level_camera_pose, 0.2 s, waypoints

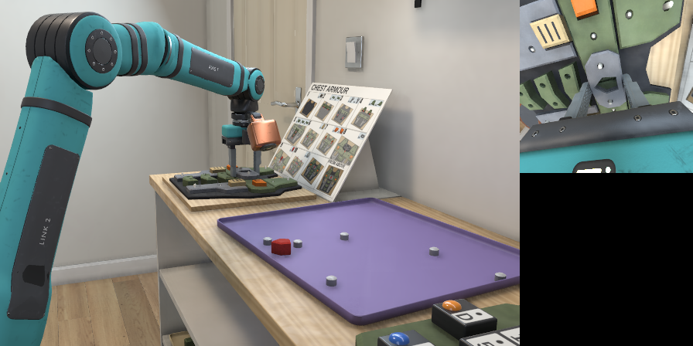R -39 285 1372, 0 100 0, 94 0 35, 53. Base. Camera 333, 0 21 98, 100 0 0
R490571593500600500594500535053 B500500500

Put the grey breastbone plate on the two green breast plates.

R490572593500600500594500535042
